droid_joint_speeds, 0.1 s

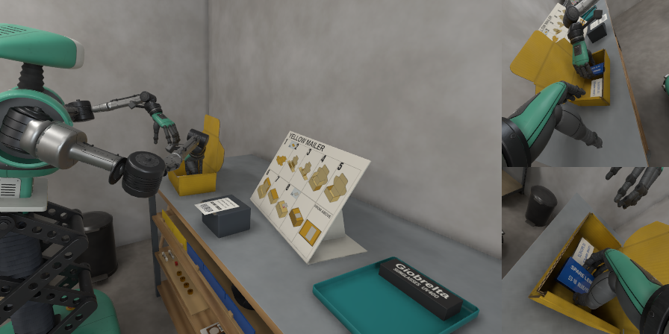R joints 75 35 -64 88 86 -65 -41, 567 -50 817, 10 -2 -99, 14 99 0, 50, tips 15 12 124, 21 77 125, 4 77 125, -13 75 121, -27 73 109. L joints 86 62 -64 104 103 -69 -28, 522 175 932, 1 -2 -100, -38 92 -2, 96, tips 15 10 124, 21 -103 125, 4 -104 126, -13 -104 122, -28 -101 104. Torso joints 174. Base. Camera 139 -1103 1224, 54 79 -29, 83 -55 4

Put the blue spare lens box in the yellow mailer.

[-0.07, -0.02, -0.02, -0.08, -0.02, 0.07, -0.09, 0.63, 0.000, 0.000, 0.000, 0.000, 0.000, 0.000, 0.000, 0.000, 0.000, 0.000, 0.000, 0.000, 0.000, 0.000, 0.000, 0.00, 0.00, 0.00, 0.00, 0.00, 0.00, 0.00, 0.00, 0.000, 0.000, 0.000, 0.000, 0.000, 0.000, 0.000, 0.000, 0.000, 0.000, 0.000, 0.000, 0.000, 0.000, 0.000, 0.000, 0.000, 0.000, 0.00]
